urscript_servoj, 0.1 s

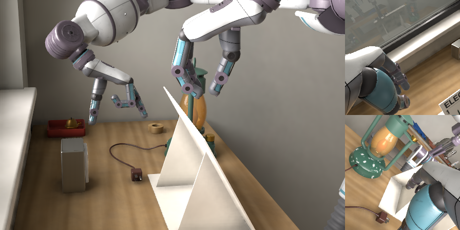R joints 105 50 -106 84 126 -101 -143, 607 -318 182, -8 19 -98, -98 14 11, 85, tips 21 -14 152, 22 129 153, 9 54 93. L joints 129 69 -105 133 77 -58 56, 560 185 393, -5 -16 -99, -96 28 0, 10, tips 21 -43 153, 33 -73 155, 9 -73 154. Torso joints 525. Base. Camera 874 940 598, -30 -90 -30, -95 31 3
servoj([1.8262, 0.8787, -1.8423, 1.4618, 2.1906, -1.7677, -2.5020]) # right
rq_move(73) # right
set_thumb([0.021, -0.014, 0.152]) # right
set_index([0.022, 0.129, 0.153]) # right
set_middle([0.009, 0.054, 0.093]) # right
servoj([2.2494, 1.2129, -1.8266, 2.3130, 1.3432, -1.0197, 0.9687]) # left
rq_move(234) # left
set_thumb([0.021, -0.043, 0.153]) # left
set_index([0.033, -0.073, 0.155]) # left
set_middle([0.009, -0.073, 0.154]) # left
set_torso([0.525])
set_base([0.000, 0.000, 0.0000])

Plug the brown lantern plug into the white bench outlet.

servoj([1.8503, 0.8724, -1.8887, 1.4455, 2.2046, -1.7734, -2.5708]) # right
rq_move(74) # right
servoj([2.2503, 1.2134, -1.8258, 2.3132, 1.3437, -1.0198, 0.9684]) # left
rq_move(233) # left
set_index([0.034, -0.073, 0.154]) # left
set_base([0.000, 0.000, 0.0001])
